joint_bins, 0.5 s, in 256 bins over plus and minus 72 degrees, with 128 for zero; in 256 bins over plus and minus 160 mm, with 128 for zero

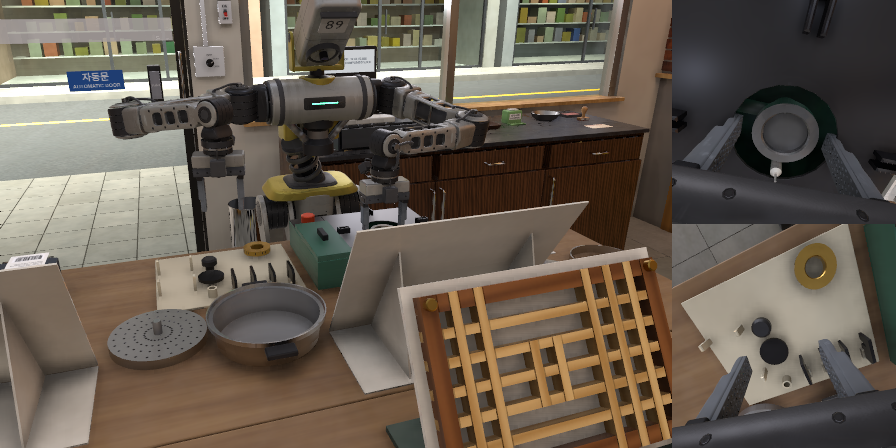R joints 82 75 -74 119 -88 98 -126, 365 -323 158, 0 0 -100, 18 98 0, 70. L joints 78 25 -86 101 79 -91 76, 412 53 70, 0 0 -100, 1 100 0, 83. Torso joints 384. Base. Camera 1559 -443 564, -89 29 -36, 31 95 -1

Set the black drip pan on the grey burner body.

128 128 128 128 128 128 128 163 127 128 127 127 127 129 127 213 128 128 128 128
